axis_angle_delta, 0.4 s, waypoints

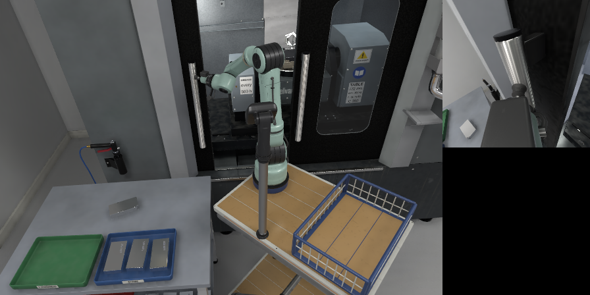R 793 -105 561, 98 20 0, 20 -98 0, 40. Camera -375 842 1208, 58 -55 -60, -72 -69 -7

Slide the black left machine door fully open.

position: 1.1 0.4 0.0; rotation: 0.41 -0.19 0.89 0.2
